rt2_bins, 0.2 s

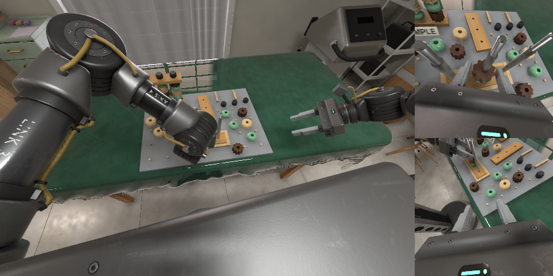R 357 -391 174, 33 69 -65, 90 -43 0, 54. L 466 -94 98, 68 -35 -64, -46 -89 0, 54. Camera 118 -17 598, 52 -13 -84, -24 -97 0

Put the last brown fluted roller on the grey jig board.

0 128 128 128 128 128 128 129 128 128 128 128 128 128 137
